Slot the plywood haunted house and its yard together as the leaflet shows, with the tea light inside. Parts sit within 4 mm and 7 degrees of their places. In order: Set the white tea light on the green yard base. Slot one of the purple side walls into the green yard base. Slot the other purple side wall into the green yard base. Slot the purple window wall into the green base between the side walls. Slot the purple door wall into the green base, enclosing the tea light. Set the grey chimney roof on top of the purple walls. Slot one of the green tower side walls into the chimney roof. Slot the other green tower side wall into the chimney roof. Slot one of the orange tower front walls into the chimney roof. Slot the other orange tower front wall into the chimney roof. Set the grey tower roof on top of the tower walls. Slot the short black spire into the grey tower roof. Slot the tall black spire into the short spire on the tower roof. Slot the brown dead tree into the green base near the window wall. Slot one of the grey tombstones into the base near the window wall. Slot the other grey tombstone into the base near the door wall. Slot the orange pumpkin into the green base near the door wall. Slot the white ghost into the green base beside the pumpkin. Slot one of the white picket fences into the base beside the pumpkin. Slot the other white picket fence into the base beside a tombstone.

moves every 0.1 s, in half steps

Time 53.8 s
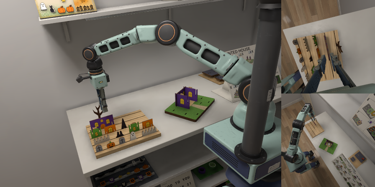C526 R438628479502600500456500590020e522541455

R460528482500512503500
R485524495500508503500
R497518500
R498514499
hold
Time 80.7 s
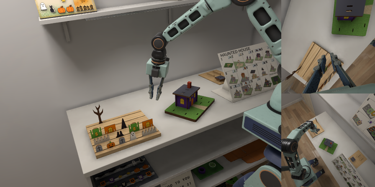C526 R502621488485598512593518467020e585511452

R430518443490534499500
R438518450490534499500
R444516452491534498500
R450516457491534498500
R456516462491534498500
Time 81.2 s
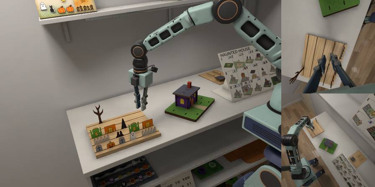C526 R485626474491599507577511437020e570523447

R462516468493536496500
R466518471493536496500
R473518477493534496500
R480518486494534495500
R486518488495532496500
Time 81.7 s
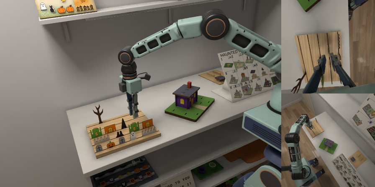C526 R477631467498600502551503414020e560535445

R491520492497524497500
R495518496497516497500
R498516499
R500512500
R500506500
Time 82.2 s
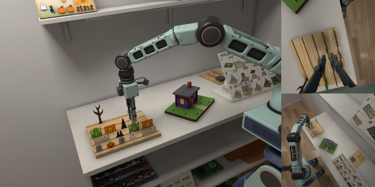C526 R476635466500600500540500408020e557540445

hold
hold
hold
hold
R500516500500502500500
R500532500
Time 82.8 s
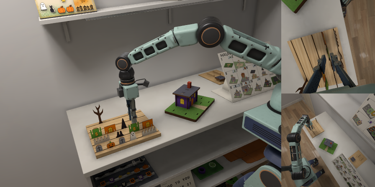C526 R476638466500600500539500408020e557541445

R500538500
R500534500500500503480
R500524500
R500510500500500500500
R500504500
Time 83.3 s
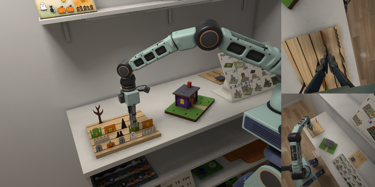C526 R476644466499600500539500408003e556543445

hold
hold
R500486500
R500472500500498500500
R502466504500486500500
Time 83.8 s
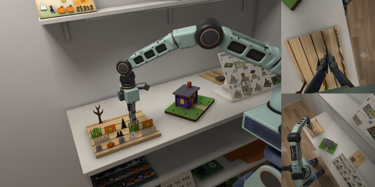C526 R476640466499600500541501409002e556542445

R508470512500474500500
R515470529500468500500
R521466544500466500500
R526468553498468499500
R529472556500470497500
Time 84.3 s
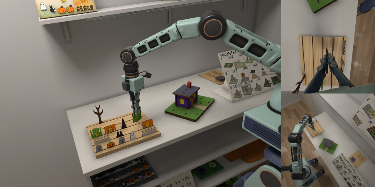C526 R481632477499600500566500425002e561536451

R527478549500470500500
R524482539500466500500
R525484535501464498500
R529484537501464498500
R534484537500464500500
